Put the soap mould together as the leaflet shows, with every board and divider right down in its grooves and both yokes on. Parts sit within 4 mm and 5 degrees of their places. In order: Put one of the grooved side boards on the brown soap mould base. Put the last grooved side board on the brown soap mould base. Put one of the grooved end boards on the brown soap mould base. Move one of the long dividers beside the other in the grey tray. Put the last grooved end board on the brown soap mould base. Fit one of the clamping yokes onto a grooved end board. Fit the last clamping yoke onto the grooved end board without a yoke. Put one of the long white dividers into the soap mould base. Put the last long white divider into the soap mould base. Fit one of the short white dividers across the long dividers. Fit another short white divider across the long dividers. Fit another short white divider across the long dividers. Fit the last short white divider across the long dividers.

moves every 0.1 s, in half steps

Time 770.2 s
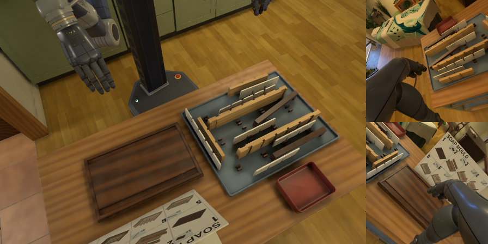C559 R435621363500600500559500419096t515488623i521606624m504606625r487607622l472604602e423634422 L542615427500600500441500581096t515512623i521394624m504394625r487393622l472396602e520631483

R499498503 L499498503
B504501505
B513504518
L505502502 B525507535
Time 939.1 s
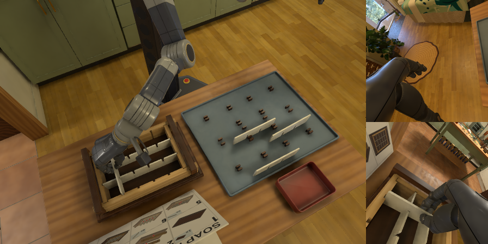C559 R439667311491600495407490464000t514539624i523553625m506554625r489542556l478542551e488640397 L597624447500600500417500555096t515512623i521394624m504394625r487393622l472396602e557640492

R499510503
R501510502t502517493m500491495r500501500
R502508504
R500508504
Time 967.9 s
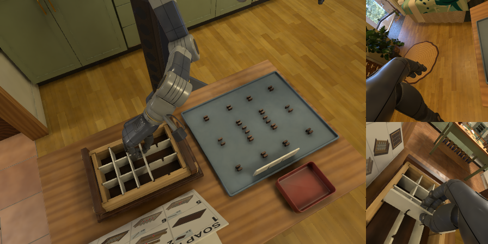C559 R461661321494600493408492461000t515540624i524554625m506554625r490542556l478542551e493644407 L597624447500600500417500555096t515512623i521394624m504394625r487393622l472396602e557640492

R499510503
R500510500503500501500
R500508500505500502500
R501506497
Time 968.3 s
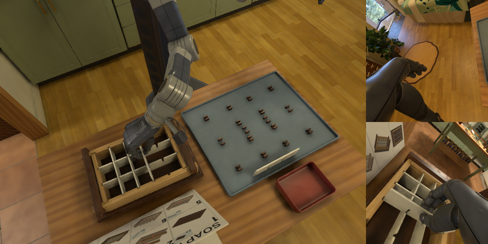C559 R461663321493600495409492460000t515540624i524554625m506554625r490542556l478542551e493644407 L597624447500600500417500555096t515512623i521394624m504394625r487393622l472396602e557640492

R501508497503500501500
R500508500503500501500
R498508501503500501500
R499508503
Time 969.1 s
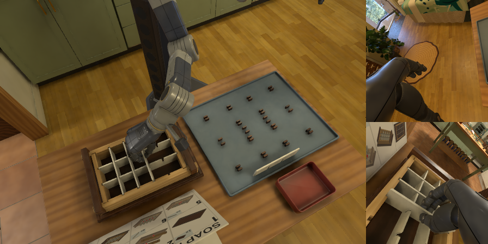C559 R461668320492600498409492460000t515540624i524554625m506554625r490542556l478542551e492644407 L597624448500600500417500555096t515512623i521394624m504394625r487393622l472396602e557640492

R499510503
R498510501
R498510501
R497508503
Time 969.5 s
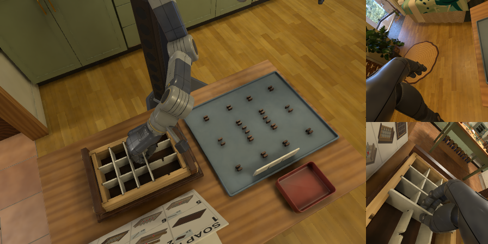C559 R461670320492600498409492460000t515540624i524554625m506554625r490542556l478542551e492644408 L597624448500600500417500555096t515512623i521394624m504394625r487393622l472396602e557640492

R499510503
R499510503
R499510503
R499506503
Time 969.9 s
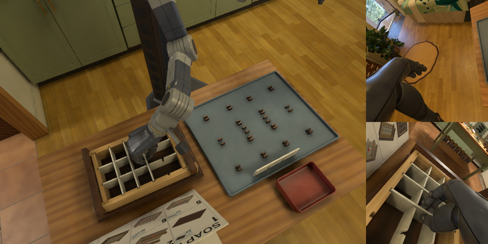C559 R461673320492600498409492460000t515540624i524554625m506554625r490542556l478542551e491645408 L597624448500600500417500555096t515512623i521394624m504394625r487393622l472396602e557640492

R499502503
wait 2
Rt501509497i499495498m500496498
Rt501500500i500500501m500499500
Rt500499500i500502500m500502500
Rt500497500i500503500m500503500
Rt500497500i500504500m500504500
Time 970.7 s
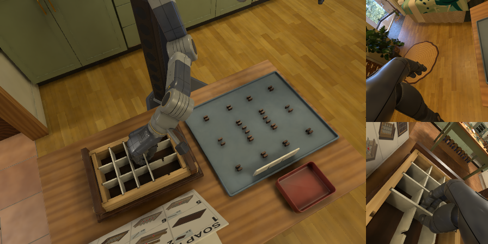C559 R461673320492600498409492460003t515538624i524556625m506556625r490542556l478542551e491645408 L597624448500600500417500555096t515512623i521394624m504394625r487393622l472396602e557640492

Rt500497500i500504500m500504500
Rt500497500i500502500r500499501l500499501
Ri500502500r501497503
Rt500498500m500501500r500499506l501498505
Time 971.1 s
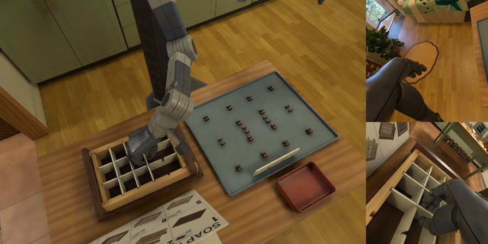C559 R461673320492600498409492460010t515534624i524559625m506560625r490541557l478541552e491645408 L597624447500600500417500555096t515512623i521394624m504394625r487393622l472396602e557640492

Rr500500505l501499504
Rr500500504
Rr500500502l500500502
Rr500500502
Rr500500502l500500502
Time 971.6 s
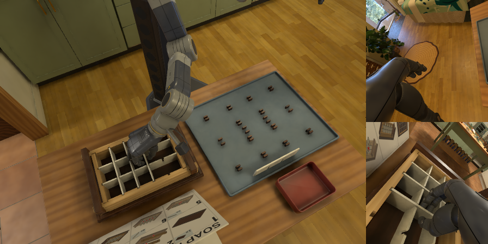C559 R461673320492600498409492460012t515533624i524560625m506560625r490540564l478539557e491645408 L597624447500600500417500555096t515512623i521394624m504394625r487393622l472396602e557640492

Rr500500502
Rr500500502l500500502
hold
R502498504
Rl501500501
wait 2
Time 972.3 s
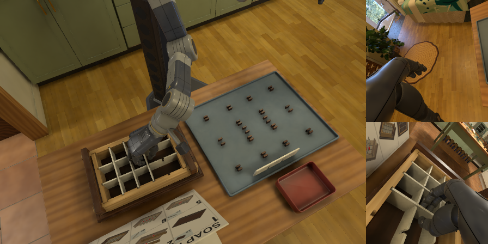C559 R461673320492600498409492460012t515533624i524560625m506560625r490540566l479539559e491645409 L597624447500600500417500555096t515512623i521394624m504394625r487393622l472396602e557640492

R499474503t500501500i500499500
R499448503
R503432501500496500500
R512430502500492500500
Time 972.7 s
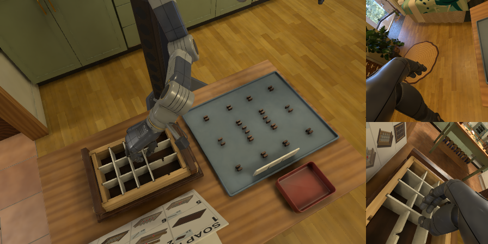C559 R462664320492600498409492459011t515534624i524559625m506560625r490540566l479539559e493643406 L597624447500600500417500555096t515512623i521394624m504394625r487393622l472396602e557640492

R546442500500482500500
R582460500500470500500
R598478500500464500500
R597492503500462500500
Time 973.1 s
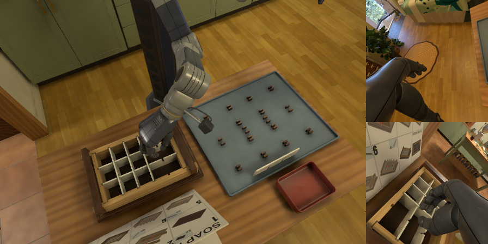C559 R477655320493600496419492442011t515534624i524559625m506560625r490540566l479539560e496642407 L597624447500600500417500555096t515512623i521394624m504394625r487393622l472396602e557640492

R592498502500462500500
R588496504499464498500
R584498504499464498500
R580500503499462498500
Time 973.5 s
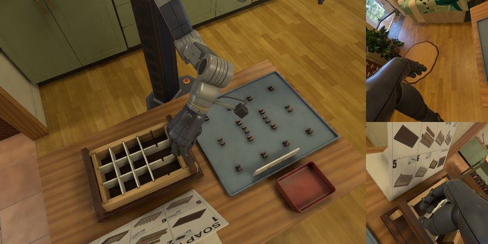C559 R497655320494600494439492421011t515534624i524559625m506560625r490540566l479539560e498643411 L597624448500600500417500555096t515512623i521394624m504394625r487393622l472396602e557640492

R579502502499462498500
R579500502498462501500
R579500502498464501500
R577498502499464498500
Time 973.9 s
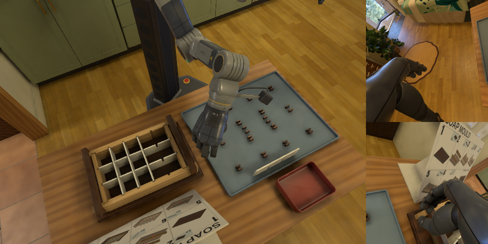C559 R515655320496600492464491407011t515534624i524559625m506560625r490540566l479539560e500643413 L597624448500600500417500555096t515512623i521394624m504394625r487393622l472396602e557640492

R577496502499462498500
R578498504499462498500
R580498503499464498500
R581496503500464500500
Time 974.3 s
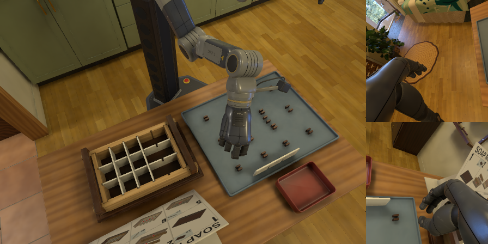C559 R532655320499600491491491401011t515534624i524559625m506560625r490540566l479539560e502642412 L597624448500600500417500555096t515512623i521394624m504394625r487393622l472396602e557640492

R585496501500462500500
R589500500499462498500
R589506500499464498500
R587518500499464498500
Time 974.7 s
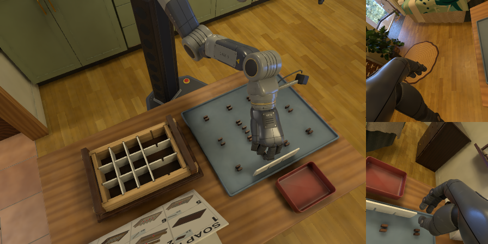C559 R552656319501600492519492402011t515534624i524559625m506560625r490540566l479539560e506638409 L597624448500600500417500555096t515512623i521394624m504394625r487393622l472396602e557640492

R576540500499464498500
R556558500499468498500
R530558500499476498500
R510546502499486498500
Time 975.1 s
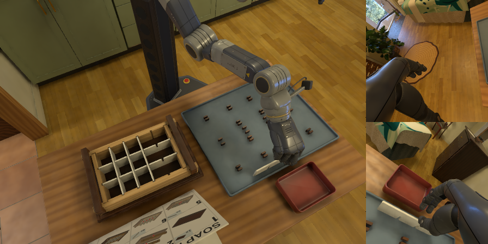C559 R565667319503600492542492410011t515534624i524559625m506560625r490540566l479539560e507636407 L597624448500600500417500555096t515512623i521394624m504394625r487393622l472396602e557640492

R499524503
hold
hold
hold
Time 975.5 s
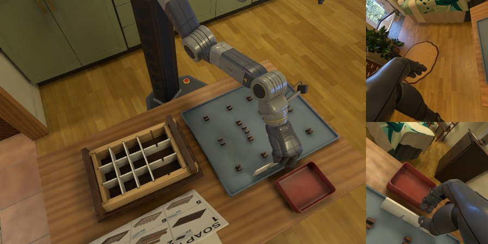C559 R566670319504600492544491411011t515534624i524559625m506560625r490540566l479539560e506637407 L597624448500600500417500555096t515512623i521394624m504394625r487393622l472396602e557640492

R494510502
R492522501502498499500
R492526501
R496524500
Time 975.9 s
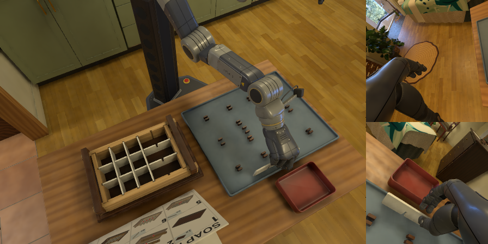C559 R565675319504600493545492411011t515534624i524559625m506560625r490540566l479539560e504638408 L597624448500600500417500555096t515512623i521394624m504394625r487393622l472396602e557640492

R496520502
R497514503
hold
R499500503
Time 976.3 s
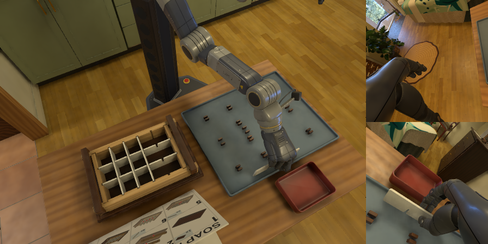C559 R564678319504600493545492411011t515534624i524559625m506560625r490540566l479539560e504638408 L597624448500600500417500555096t515512623i521394624m504394625r487393622l472396602e557640492

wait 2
Rt500504500i500495500m500496500
hold
Rt500504500i500495500m500496500
Rt500504500i500495500m500496500
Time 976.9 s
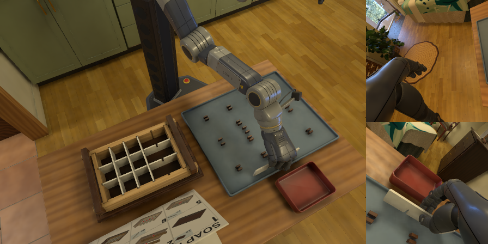C559 R564678319504600493545492411003t515538624i524555626m506556625r490540566l479539560e504638408 L597624448500600500417500555096t515512623i521394624m504394625r487393622l472396602e557640492

Rt500501500i500498500m500496500
Rt500499500i499500499m500496500
Rt500505499i499496499m500499500
Rt501514496i498493498m500497498r500500498l500500498
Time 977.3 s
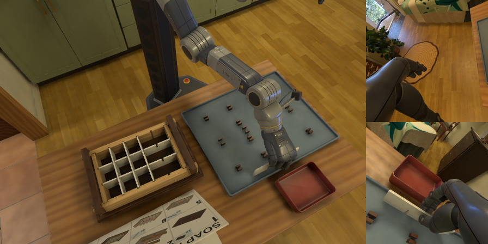C559 R564677319504600493545492411001t515538625i524553626m506554626r490540566l479539559e504638408 L597624448500600500417500555096t515512623i521394624m504394625r487393622l472396602e557640492

Rt502521492i498489496m500494496r500500497
Rt502521491i497488495m500492495l501500497
Rm499491495r500500497
R498486501m499490495r500500497l501500498e510494502
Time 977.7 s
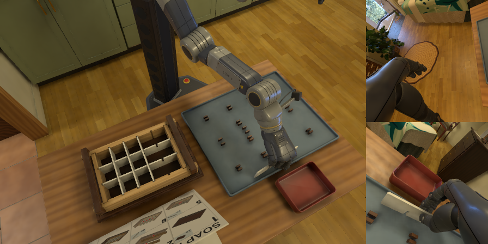C559 R564677319504600493545492411000t515540624i524552626m506554625r490540562l479539556e504638408 L597624448500600500417500555096t515512623i521394624m504394625r487393622l472396602e557640492

R498464501t503520492r500500497l500500498
R499442503500504500500r500500497l500500498
R497428503500508500500
R488420503498516501500r500501497l500501498
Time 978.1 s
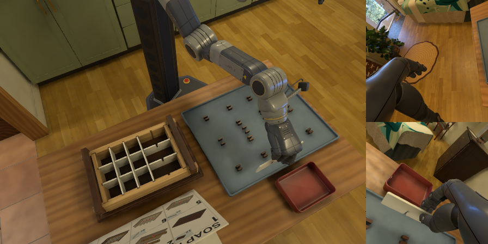C559 R564664319504600493541492409000t515539624i524552626m507554625r490540559l479540554e507636408 L597624448500600500417500555096t515512623i521394624m504394625r487393622l472396602e557640492

R471414503498528501500
R452424505500536500500
R435444506502536499500r500501498l500501498
R424466504500536500500
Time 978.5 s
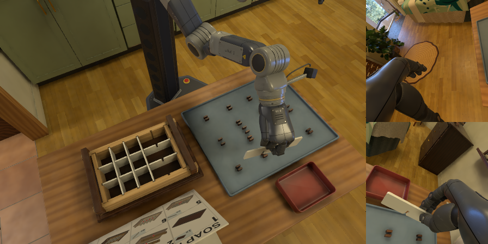C559 R552650319502600492516491402000t515539624i524552626m507554625r490541557l478541552e509635408 L597624448500600500417500555096t515512623i521394624m504394625r487393622l472396602e557640492

R417482504500538500500
R418494506501538502500r499502499
R421498507501538502500
R422500507501538502500
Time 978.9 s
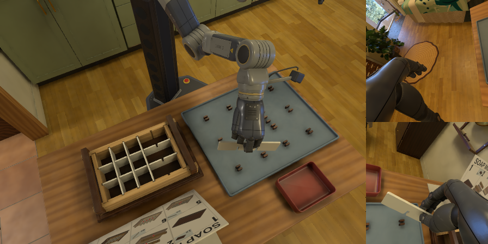C559 R535649320500600491487491401000t515539624i524552626m507554625r490543556l478541551e506638411 L597624448500600500417500555096t515512623i521394624m504394625r487393622l472396602e557640492

R424502506500536500500
R425500508500536500500
R425500508501536502500
R427498507501536502500
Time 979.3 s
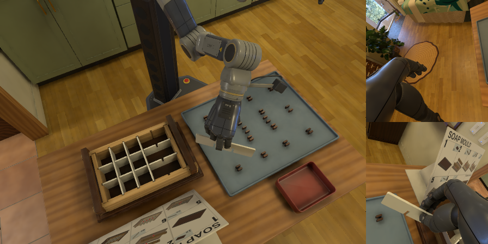C559 R519649322497600492461491408000t515539624i524552626m507554625r490543556l478541551e503641412 L597624448500600500417500555096t515512623i521394624m504394625r487393622l472396602e557640492

R425500508500538500500
R425500508500538500500
R424500506501536502500
R422500507501536502500
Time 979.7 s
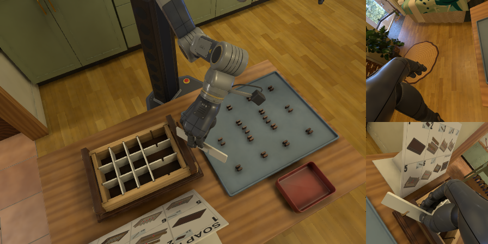C559 R502650323495600493437491423000t515539624i524552626m507554625r490543556l478541551e501641411 L597624448500600500417500555096t515512623i521394624m504394625r487393622l472396602e557640492

R421500509500536500500
R417498509500536500500
R412498509500536500500t504520492i497488495
R412506509500536500500
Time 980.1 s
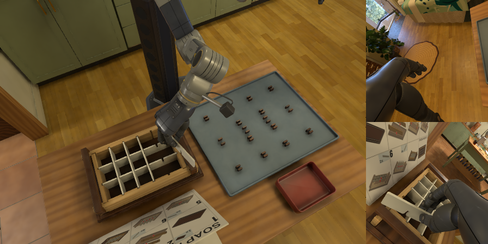C559 R483650324494600494418492444000t515539624i524552626m507554625r490543556l478541551e499642409 L597624448500600500417500555096t515512623i521394624m504394625r487393622l472396602e557640492

R414518508501534502500
R433528506501528502500
R463534505500518500500
R486526504
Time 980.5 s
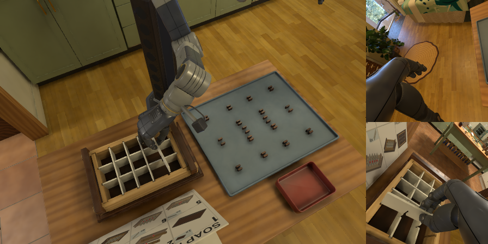C559 R471656325493600496409492459000t515539624i524552626m507554625r490543556l478541551e496643408 L597624447500600500417500555096t515512623i521394624m504394625r487393622l472396602e557640492

R497510503
hold
hold
R499498503
R501500502500504500500
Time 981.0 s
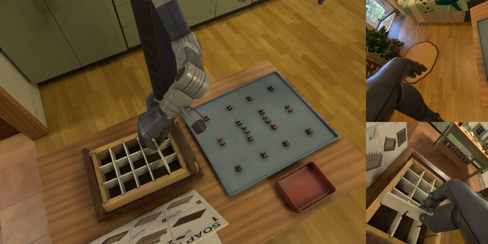C559 R471657325492600496409492459000t515539624i524552626m507554625r490543556l478541551e495643409 L597624448500600500417500555096t515512623i521394624m504394625r487393622l472396602e557640492

R501500502503508501500
R503498503503510503500
R503498503503510501500
R503498501503506501500
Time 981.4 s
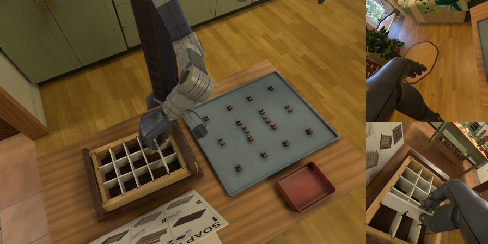C559 R472658325491600499407491465000t515539624i524552626m507554625r490543556l478541551e497642407 L597624447500600500417500555096t515512623i521394624m504394625r487393622l472396602e557640492

R499498503502504499500
hold
R499498503500500500500
hold
hold
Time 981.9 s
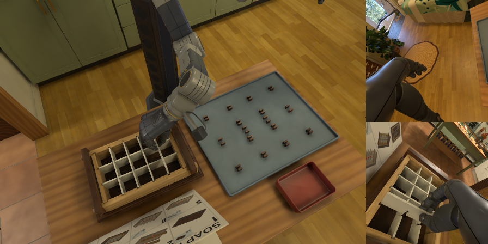C559 R472658325491600500406492467000t515539624i524552626m507554625r490543556l478541551e497641406 L597624448500600500417500555096t515512623i521394624m504394625r487393622l472396602e557640492

R500500504500498500500
R500504504
R499506503t505520492m499491496
R501508502
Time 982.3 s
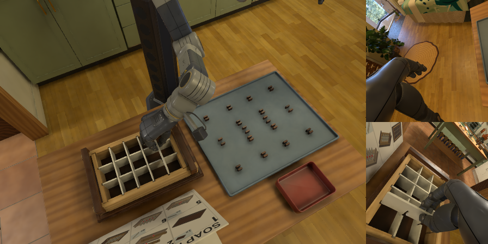C559 R472659325491600500406492466000t516539624i524552626m507554625r490543556l478541551e497641406 L597624448500600500417500555096t515512623i521394624m504394625r487393622l472396602e557640492

R502508499
R503506497
R501506497
R500508500
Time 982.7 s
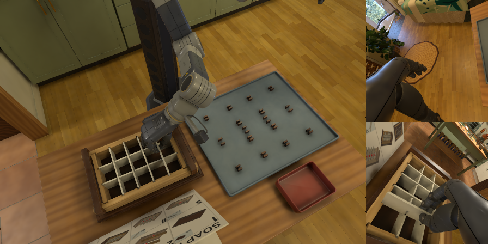C559 R473661324491600500406492466000t516539624i524552626m507554625r490543556l478541551e497641406 L597624448500600500417500555096t515512623i521394624m504394625r487393622l472396602e557640492

R497508503499500498500
R498508505497500497500
R499508507495500498500
R499508507495500498500
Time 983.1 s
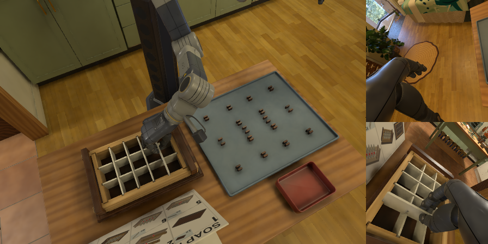C559 R473663325493600498406492466000t516539624i524552626m507554625r490543556l478541551e496643408 L597624447500600500417500555096t515512623i521394624m504394625r487393622l472396602e557640492

R499508507
R499510507497500499500
R500510504
R499510503
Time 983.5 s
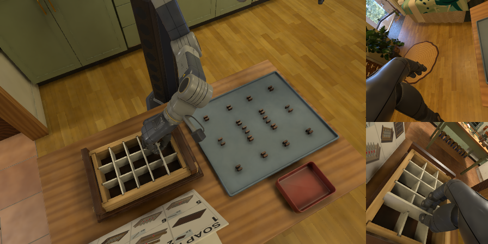C559 R472666325493600496406492466000t516539624i524552626m507554625r490543556l478541551e495644410 L597624447500600500417500555096t515512623i521394624m504394625r487393622l472396602e557640492

R500510504
R500510504
R500510504
R499510503
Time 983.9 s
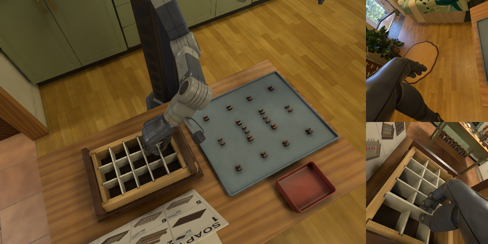C559 R472668326493600496406492466000t516539624i524552626m507554625r490543556l478541551e494645411 L597624447500600500417500555096t515512623i521394624m504394625r487393622l472396602e557640492

R501510502
R501508502
R499508503
R499510503
